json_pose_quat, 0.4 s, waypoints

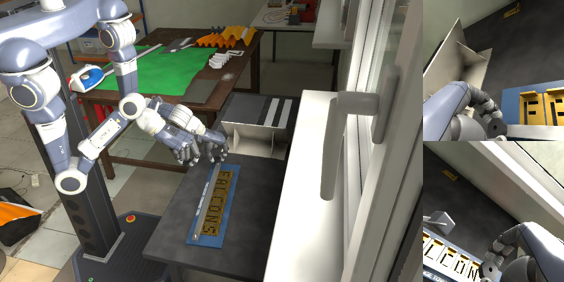R 421 -73 924, 12 1 -99, 99 3 12, 21, tips 15 27 124, 24 63 125, 6 63 125, -10 43 56, -22 42 51. L 442 144 771, 0 0 -100, -81 -58 -1, 21, tips 15 -29 125, 24 -64 126, 6 -65 126, -10 -43 56, -22 -42 51. Base. Camera 794 -834 1579, -29 77 -57, 95 30 -7
{"right": {"position": [0.421, -0.073, 0.924], "rotation": [0.042, 0.695, 0.717, 0.044], "gripper": 0.021, "thumb": [0.015, 0.027, 0.124], "index": [0.024, 0.063, 0.125], "middle": [0.006, 0.063, 0.125], "ring": [-0.010, 0.043, 0.056], "little": [-0.022, 0.042, 0.051]}, "left": {"position": [0.442, 0.144, 0.771], "rotation": [0.002, -0.890, 0.456, -0.001], "gripper": 0.021, "thumb": [0.015, -0.029, 0.125], "index": [0.024, -0.064, 0.126], "middle": [0.006, -0.065, 0.126], "ring": [-0.010, -0.043, 0.056], "little": [-0.022, -0.042, 0.051]}, "base": [0.000, 0.000, 0.000]}

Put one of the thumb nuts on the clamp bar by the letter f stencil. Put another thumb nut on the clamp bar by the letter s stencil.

{"right": {"rotation": [0.039, 0.695, 0.717, 0.044], "gripper": 0.007, "thumb": [0.016, 0.037, 0.122], "index": [0.023, 0.057, 0.123], "middle": [0.006, 0.058, 0.123], "little": [-0.021, 0.041, 0.052]}, "left": {"position": [0.444, 0.146, 0.770], "gripper": 0.006, "thumb": [0.016, -0.038, 0.122], "index": [0.023, -0.058, 0.124], "middle": [0.006, -0.060, 0.124]}}
